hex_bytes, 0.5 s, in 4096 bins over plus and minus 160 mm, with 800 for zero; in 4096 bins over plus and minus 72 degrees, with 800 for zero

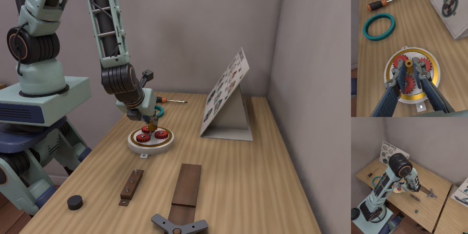R -87 366 778, 17 71 69, 97 0 -24, 17. Base. Camera 466, 0 42 91, 100 1 0

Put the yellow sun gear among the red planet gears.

7FC790855800800800EBA800800800
